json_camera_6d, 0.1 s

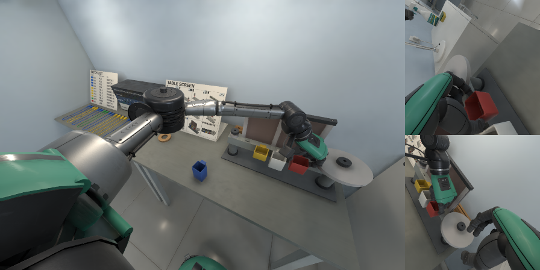R 453 77 267, 7 63 77, -5 -77 63, 35, tips 15 22 125, 24 72 126, 6 72 125, -10 40 66, -21 39 59. L 350 95 482, 15 54 83, -87 -32 37, 28, tips 15 -17 124, 15 -75 125, 6 -45 64, -11 -43 57, -21 -42 52. Base. Head 32 34. Camera 550, -7 -75 -65
{"right": {"position": [0.453, 0.077, 0.267], "rotation": [-0.996, 0.081, 0.025, -0.047, -0.773, 0.633], "gripper": 0.035, "thumb": [0.015, 0.022, 0.125], "index": [0.024, 0.072, 0.126], "middle": [0.006, 0.072, 0.125], "ring": [-0.010, 0.040, 0.066], "little": [-0.021, 0.039, 0.059]}, "left": {"position": [0.350, 0.095, 0.482], "rotation": [-0.467, 0.778, -0.420, -0.871, -0.323, 0.370], "gripper": 0.028, "thumb": [0.015, -0.017, 0.124], "index": [0.015, -0.075, 0.125], "middle": [0.006, -0.045, 0.064], "ring": [-0.011, -0.043, 0.057], "little": [-0.021, -0.042, 0.052]}, "base": [0.000, 0.000, 0.000], "head": [0.560, 0.595]}

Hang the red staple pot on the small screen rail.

{"right": {"position": [0.453, 0.077, 0.267], "rotation": [-0.996, 0.081, 0.025, -0.047, -0.773, 0.633], "gripper": 0.035, "thumb": [0.015, 0.022, 0.125], "index": [0.024, 0.072, 0.126], "middle": [0.006, 0.071, 0.125], "ring": [-0.010, 0.040, 0.066], "little": [-0.021, 0.039, 0.059]}, "left": {"position": [0.350, 0.095, 0.482], "rotation": [-0.467, 0.778, -0.420, -0.871, -0.323, 0.370], "gripper": 0.013, "thumb": [0.015, -0.021, 0.124], "index": [0.015, -0.072, 0.125], "middle": [0.006, -0.045, 0.064], "ring": [-0.010, -0.042, 0.057], "little": [-0.021, -0.041, 0.052]}, "base": [0.000, 0.000, 0.000], "head": [0.560, 0.594]}
